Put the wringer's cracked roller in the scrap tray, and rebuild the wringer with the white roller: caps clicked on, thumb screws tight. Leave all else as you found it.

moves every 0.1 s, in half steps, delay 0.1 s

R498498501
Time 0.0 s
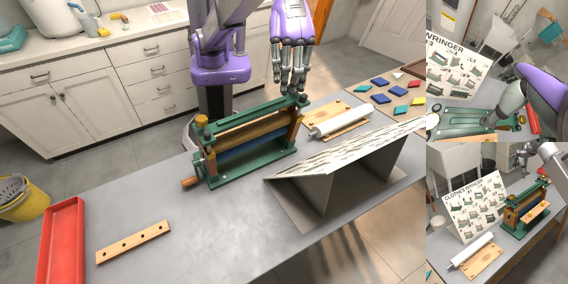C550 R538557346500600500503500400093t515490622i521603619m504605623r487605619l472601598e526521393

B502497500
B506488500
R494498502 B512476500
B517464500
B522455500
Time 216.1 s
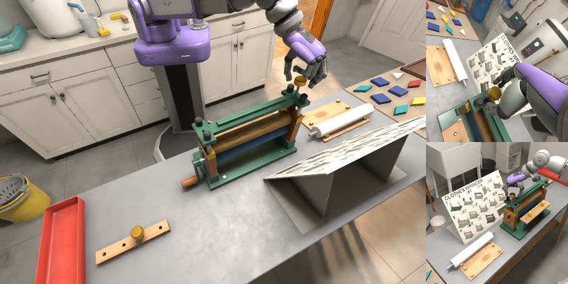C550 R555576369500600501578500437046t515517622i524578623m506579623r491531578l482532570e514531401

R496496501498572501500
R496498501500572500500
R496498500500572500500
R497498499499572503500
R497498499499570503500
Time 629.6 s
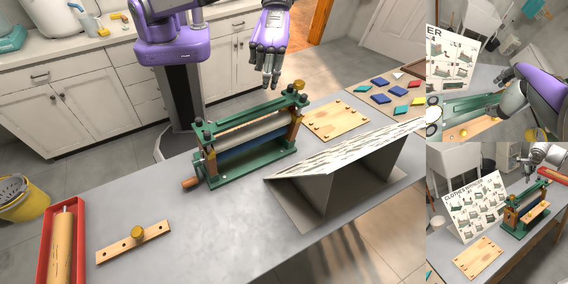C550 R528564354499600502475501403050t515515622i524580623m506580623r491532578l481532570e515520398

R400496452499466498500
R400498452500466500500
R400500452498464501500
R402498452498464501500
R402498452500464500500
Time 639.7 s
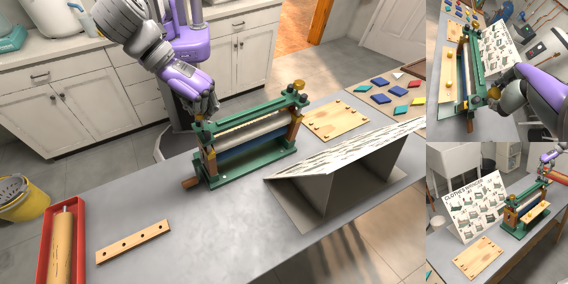C550 R487574337499600500597501475024t515526622i525565623m506565623r492528565l483531556e455528364

hold
R498500501
R498504501
R499506503
R499504503
R496504501
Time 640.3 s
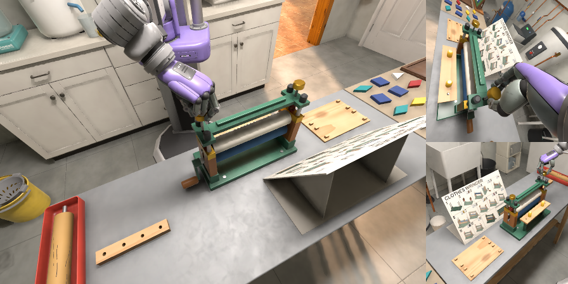C550 R487575337499600500597501475024t515526622i525565623m506565623r492528565l483531556e455529364

R496504501
hold
hold
hold
R498500501
hold
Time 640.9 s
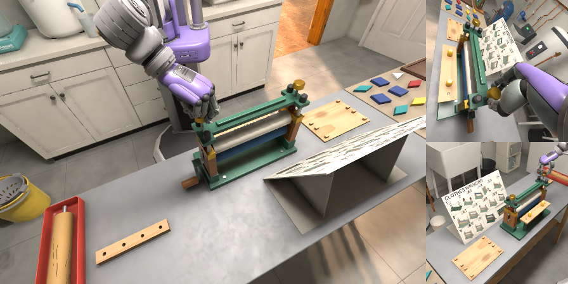C550 R487576337499600500597501475024t515526622i525565623m506565623r492528565l483531556e455530364

R499500503
R499502503
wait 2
R499500503500508500500
R499500503500518500500
R499502503500528500500
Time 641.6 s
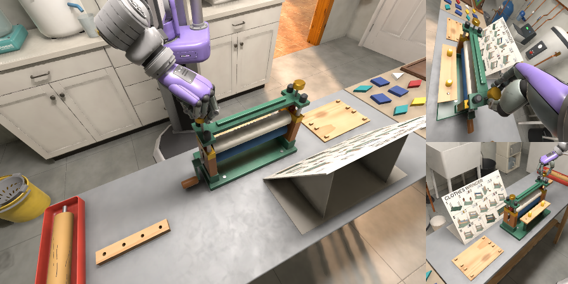C550 R487576337499600500596501473024t515526622i525564623m506565623r492528565l483531556e455531365

R498502501500536500500
R498502501500540500500
R498502501500540500500
R498502501500540500500
R498502501500542500500
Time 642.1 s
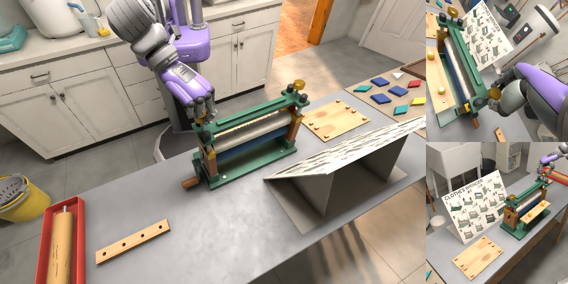C550 R487576337500600501582501442024t515526622i525564623m506565623r492528565l483531556e458531374

R498502501498540501500
R498502501498540501500
R498502501500540500500
R498502501500542500500
R498500501500542500500
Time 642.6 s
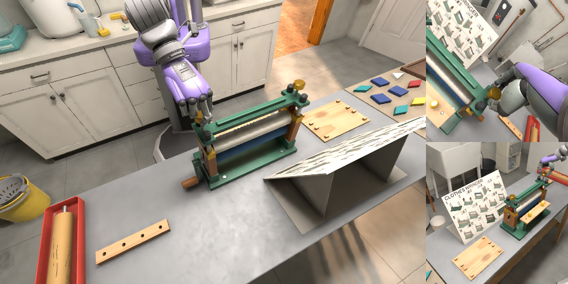C550 R487577336500600501557501418023t515526622i525564623m506565623r492528565l483531556e462531381

R498500501498540501500
R498500501498540501500
R498500501500540500500
R498500501500540500500
R498500501500542500500
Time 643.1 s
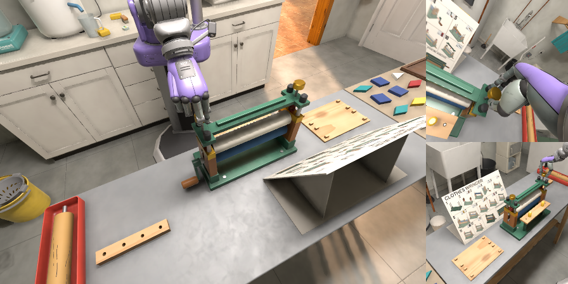C550 R487577336500600501528501404023t514526622i525564623m506565623r492528565l483531556e468531385

R499500503498542501500
R499500503500540500500
R499500503500540500500
R499500503500540500500
R499500503500542500500
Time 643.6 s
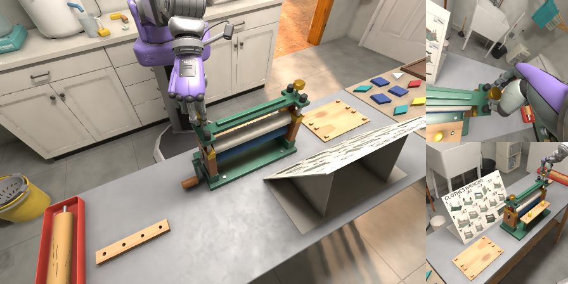C550 R487577336501600501492501400023t514526622i525564623m506565623r492528565l483531556e475531387

R499500503500542500500t506526491m499486494
R499500503501540502500
R497500503501540502500
R499500503500540500500
R499500503500542500500
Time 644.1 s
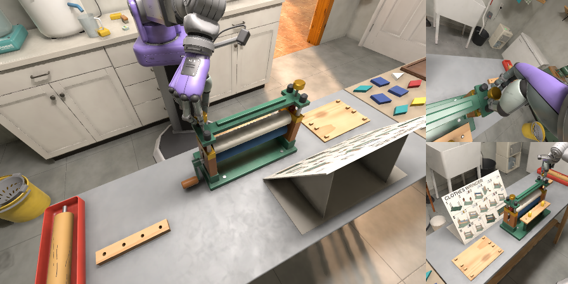C550 R487577336500600500458500409023t515526622i525564623m505565623r492528565l483531556e484531385

R499500503500542500500
R499500503500540500500
R497502503500540500500
R497502503502540499500t504525491i496484495m500486493
R496500501502542499500
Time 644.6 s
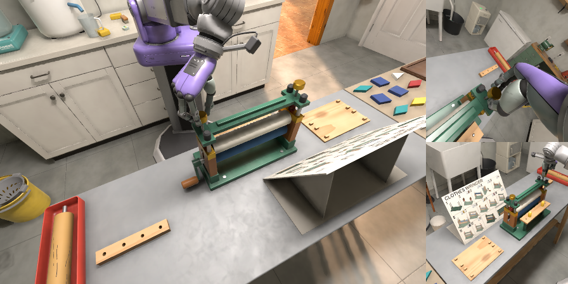C550 R487577337501600499429500430023t516526622i525565623m505565623r492528565l483531556e491531381

R498500501501542502500
R499500503501542502500
R499500503500540500500
R497500503500540500500t502525491m500487494
R499500503500540500500
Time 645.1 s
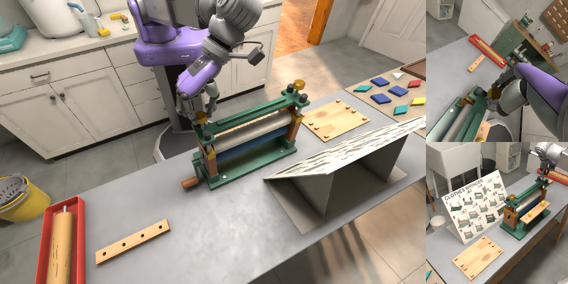C550 R487577337501600500408500460024t517526622i523565623m505565622r492528565l483531556e498531373

R499500503502540499500
R497500503502538499500
R497498503501532502500t501525491
R499498503500524500500
R499498503500514500500
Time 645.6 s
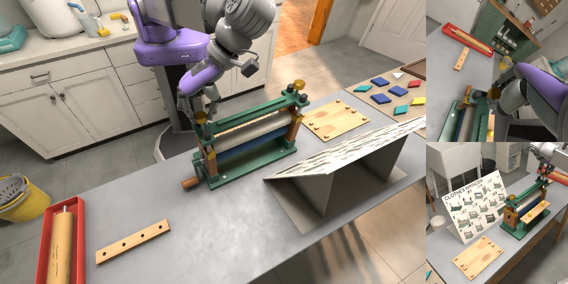C550 R487577337500600499400500492024t516526622i523565623m505565622r492528565l483531556e501530365

R498498505
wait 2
Rt500525491
R497496503
R497494503
hold
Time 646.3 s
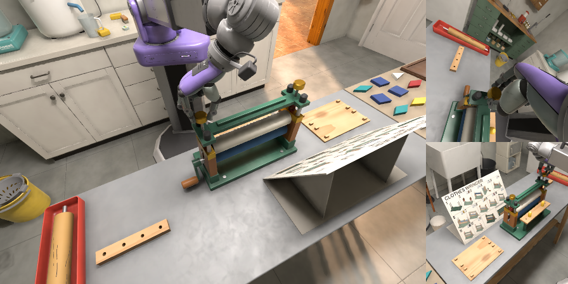C550 R487577337500600499400500498024t516526622i523565623m505565622r492528565l483531556e502530363

hold
Rt500513496i499492498m501493497r500500499
Rt500501500i500501500m500501500r500500499l499500500
Rt500499500r500500499l500500499
Rr499500500l501500500
Rt499500500i499500500m500501500r500500501l501500500
Rt500499500i500501500
Rt500496500i500505500m500505500l500500501
Rt500493499i500510499m500509500r500500503l500500506
Ri500509500m501509501r500502506l499500510
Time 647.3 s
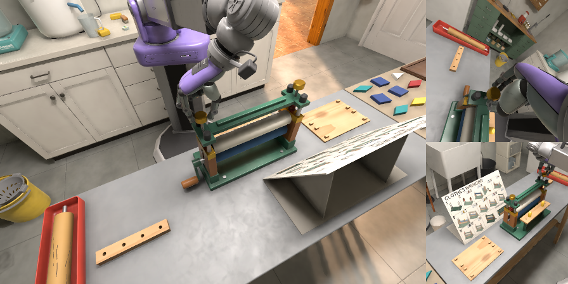C550 R487576337500600499400500498031t516522622i523569623m505569622r492528565l483531556e502530363

Rt499496500r500502508l500499508
Rt499499500r500501506l500501507
Rm500501500r499500504l500502504
R499498503500496500500r499501503l500502504
R499496503500488500500
